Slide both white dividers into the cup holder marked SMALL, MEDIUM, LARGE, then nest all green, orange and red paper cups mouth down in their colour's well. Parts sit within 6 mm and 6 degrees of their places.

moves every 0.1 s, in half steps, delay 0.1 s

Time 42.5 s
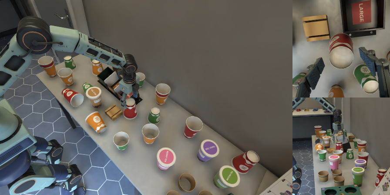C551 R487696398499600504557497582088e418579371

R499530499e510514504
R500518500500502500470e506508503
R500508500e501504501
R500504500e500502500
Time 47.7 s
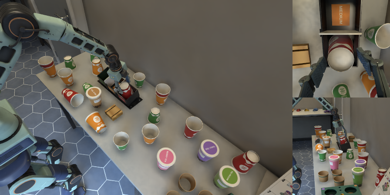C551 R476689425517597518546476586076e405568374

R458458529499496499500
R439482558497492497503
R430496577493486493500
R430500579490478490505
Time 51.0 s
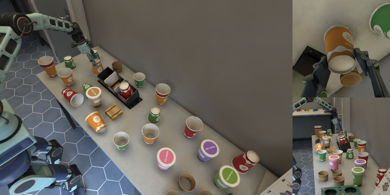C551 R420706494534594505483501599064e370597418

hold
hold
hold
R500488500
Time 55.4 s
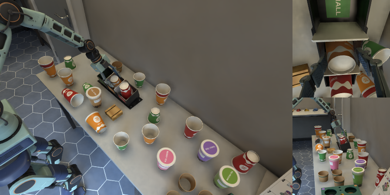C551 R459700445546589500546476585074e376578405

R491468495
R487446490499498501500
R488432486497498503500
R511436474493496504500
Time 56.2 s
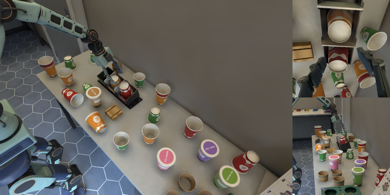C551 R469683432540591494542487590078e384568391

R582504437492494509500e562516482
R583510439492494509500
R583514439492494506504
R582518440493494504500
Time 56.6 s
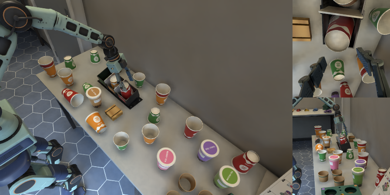C551 R485684420535593491539495592077e395571388

R582518440496494504505
R581520439496496504500
R581522442497498503500
R581526442497498500500
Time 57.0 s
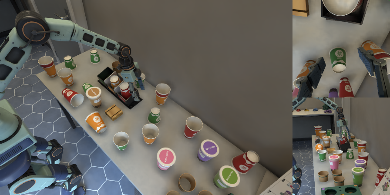C551 R505689405531594488535501594083e413581381

R579530443
R577534446
R567536453501500499500
R543534469
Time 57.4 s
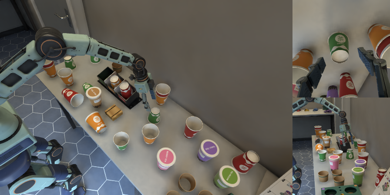C551 R520695394531594487535501594083e422589377

R518526490e511522503
R504512501
hold
hold
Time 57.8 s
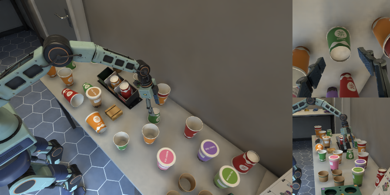C551 R524700392531594488535501594083e427595375

R501514499
R503528500
R506538500
R507536498
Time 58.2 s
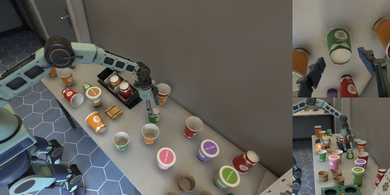C551 R524704392531594488535501594083e427597376

R504528498
R503516500500500500470
R501508499
R501504499
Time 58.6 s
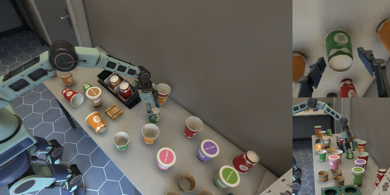C551 R525709391531594488535501594072e429601376

hold
R500502500
hold
hold
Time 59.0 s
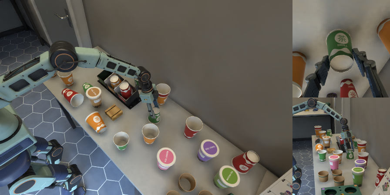C551 R525710391531594488535501594056e430601376

R500490500
R500474500
R497444503503506500500
R490420507503512500500
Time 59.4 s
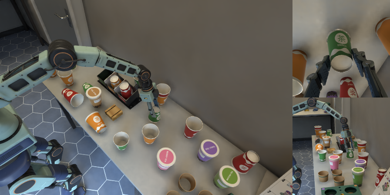C551 R525706391531594488535501594054e429600376

R479408516504516498500
R465408525506518500500
R454412534504520501500
R446418539506520500500
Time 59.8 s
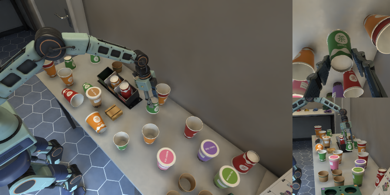C551 R518683397530594487549496587054e420585377

R436432547506522500500
R430438550506522500500e444458524
R425446556504522501500e443462525
R422454556504522501500e445468522
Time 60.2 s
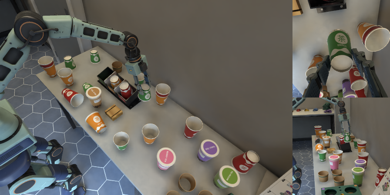C551 R505671406530595487560492579054e410577380

R421462557506522500500e445472520
R418468560506522500500e447476518
R417472561506522500500e448480520
R414478561504522501500
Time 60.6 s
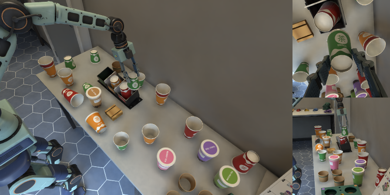C551 R485662421528595486574488566054e395569385

R415486560504522501500
R415492563506522500500
R417496561506522500500
R414502561506524500500
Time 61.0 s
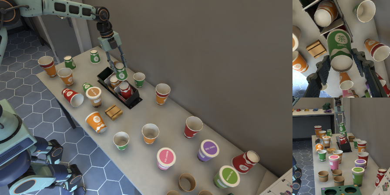C551 R467659434526595485584485552054e385567389

R415510563506524500500
R415518563506526500500
R419526561506526500500
R422538558506526500500e467524538
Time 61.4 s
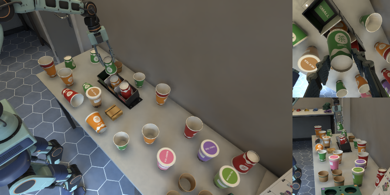C551 R448663448525596484592482534054e377569395

R436554550506528500500e473530540
R451566542506528500500e481534540
R477558525506518500500e492528528
R493544510503510500500
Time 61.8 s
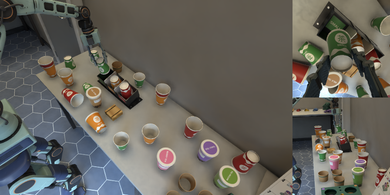C551 R438674457523596483597480516054e373574402

R500520503
R501506501
hold
hold
R503520506
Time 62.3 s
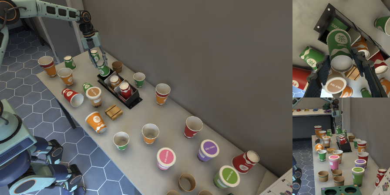C551 R438678458522596483597480514054e373577405

R510544512
R516574518
R517590519
R515582517
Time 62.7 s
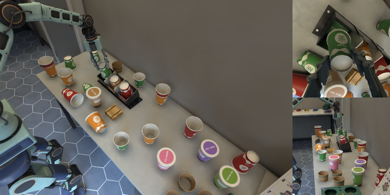C551 R440687460522596483597480514054e375583409

R510564512
R507538507
R504520504
R502508504
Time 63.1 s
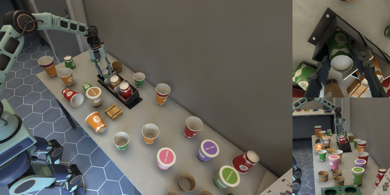C551 R443702463522596483597480514054e379593414

R499506501500500500513
R500504500
hold
R500502500
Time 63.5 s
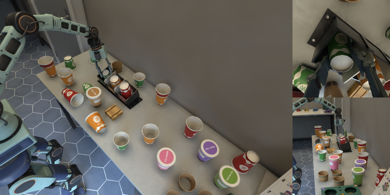C551 R443703463522596483597480514060e379594414

hold
hold
hold
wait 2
R497484497
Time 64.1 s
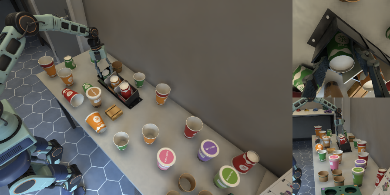C551 R443703463522596483597480514067e379594414

R493468496
R487452499500494500500
R483446500499486501500
R472460506497476503500
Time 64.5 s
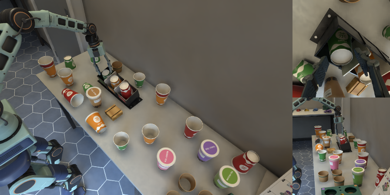C551 R440694463523596484596480519067e377587411

R464480515497468503500
R452492524496464502500
R443492528496464502503
R434496531494464503500
